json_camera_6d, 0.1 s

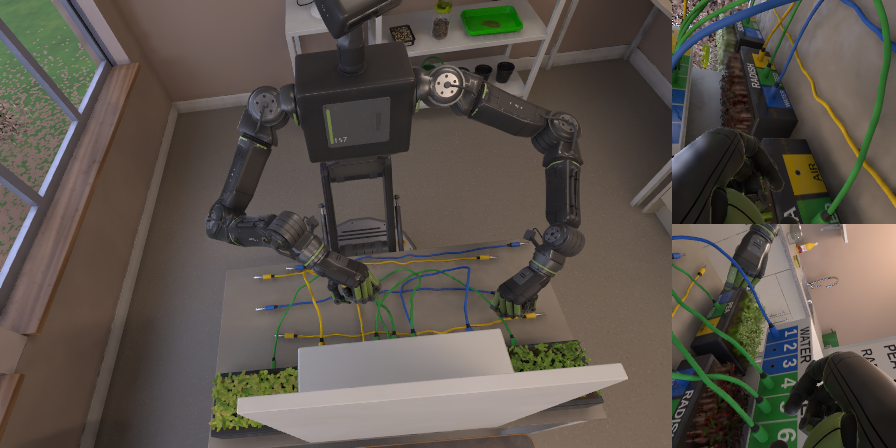R 47 173 798, 23 91 34, 95 -13 -29, 12, tips 18 28 106, 18 66 108, 6 43 74, -10 41 65, -22 40 59. L 442 229 921, 17 92 36, 98 -19 2, 12, tips 17 -28 107, 17 -66 108, 6 -43 74, -10 -41 65, -22 -39 60. Base. Camera 1035, -10 -55 -83
{"right": {"position": [0.047, 0.173, 0.798], "rotation": [0.220, -0.383, 0.897, 0.949, -0.129, -0.287], "gripper": 0.012, "thumb": [0.018, 0.028, 0.106], "index": [0.018, 0.066, 0.108], "middle": [0.006, 0.043, 0.074], "ring": [-0.010, 0.041, 0.065], "little": [-0.022, 0.040, 0.059]}, "left": {"position": [0.442, 0.229, 0.921], "rotation": [-0.089, -0.347, 0.934, 0.981, -0.194, 0.021], "gripper": 0.012, "thumb": [0.017, -0.028, 0.107], "index": [0.017, -0.066, 0.108], "middle": [0.006, -0.043, 0.074], "ring": [-0.010, -0.041, 0.065], "little": [-0.022, -0.039, 0.060]}, "base": [0.000, 0.000, 0.000]}

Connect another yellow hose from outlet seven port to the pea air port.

{"right": {"position": [0.012, 0.156, 0.806], "rotation": [0.245, -0.441, 0.864, 0.964, 0.018, -0.265], "gripper": 0.012, "thumb": [0.018, 0.027, 0.106], "index": [0.018, 0.066, 0.108], "middle": [0.006, 0.043, 0.074], "ring": [-0.010, 0.040, 0.066], "little": [-0.022, 0.040, 0.059]}, "left": {"position": [0.444, 0.210, 0.908], "rotation": [-0.195, -0.393, 0.899, 0.956, -0.281, 0.084], "gripper": 0.012, "thumb": [0.017, -0.027, 0.107], "index": [0.017, -0.067, 0.107], "middle": [0.006, -0.043, 0.074], "ring": [-0.010, -0.041, 0.065], "little": [-0.021, -0.039, 0.059]}, "base": [0.000, 0.000, 0.000]}
